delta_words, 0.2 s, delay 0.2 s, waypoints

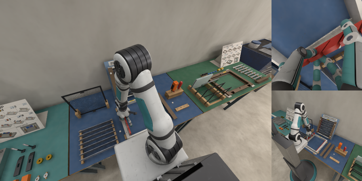R -97 824 384, 0 100 -1, -92 0 -39, 8, tips 0 -12 146, 89 -29 145, 7 10 145, -7 10 146, -95 -31 143. Base. Camera 922, 0 76 64, 100 0 0

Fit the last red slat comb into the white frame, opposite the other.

R left 2 down 1 near 1 tipaway 0 close 8t500521486i500500500m495483490r505482490l496499497 B500500500
